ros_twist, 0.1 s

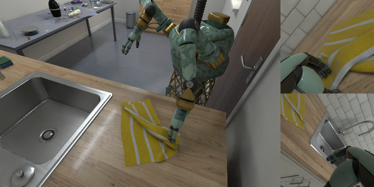R 388 -61 1071, 16 -22 -96, 88 48 4, 81, tips 13 -11 103, 18 86 105, 3 90 105. L 382 379 922, 0 0 -100, -71 -70 -1, 35, tips 13 -16 104, 18 -64 105, 4 -64 105. Camera 638 630 1441, -30 -67 -68, -92 39 2

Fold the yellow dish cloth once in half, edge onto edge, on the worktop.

right_twist: {linear: {x: 0.000, y: 0.000, z: 0.000}, angular: {x: 0.00, y: 0.00, z: 0.00}}
right_gripper: {position: 0.081}
right_thumb: {thumb_x: 0.000, thumb_y: 0.000, thumb_z: 0.000}
right_index: {index_x: 0.000, index_y: 0.000, index_z: 0.000}
right_middle: {middle_x: 0.000, middle_y: 0.000, middle_z: 0.000}
left_twist: {linear: {x: 0.011, y: 0.011, z: 0.001}, angular: {x: 0.00, y: 0.00, z: 0.00}}
left_gripper: {position: 0.031}
left_thumb: {thumb_x: 0.000, thumb_y: 0.000, thumb_z: 0.000}
left_index: {index_x: 0.000, index_y: 0.000, index_z: 0.000}
left_middle: {middle_x: -0.005, middle_y: 0.010, middle_z: 0.000}
